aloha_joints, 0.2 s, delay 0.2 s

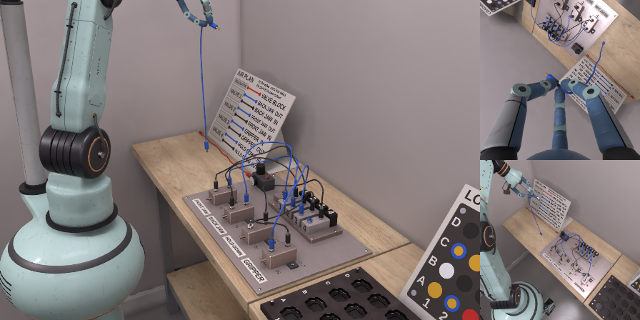R joints -37 14 64 -35 100 -53, 462 164 524, 27 -45 -85, 15 89 -43, 7, tips 0 -15 147, 9 5 148, -9 5 147. Torso joints 318. Camera -279 -1015 755, 53 73 -44, 81 -59 -2
[-0.644, 0.252, 1.119, -0.604, 1.742, -0.932, 0.05, 0.000, -0.015, 0.147, 0.009, 0.005, 0.148, -0.009, 0.005, 0.147, 0.318]

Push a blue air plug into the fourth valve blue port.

[-0.651, 0.245, 1.079, -0.650, 1.781, -0.960, 0.03, 0.000, -0.014, 0.146, 0.007, 0.004, 0.146, -0.007, 0.004, 0.146, 0.318]
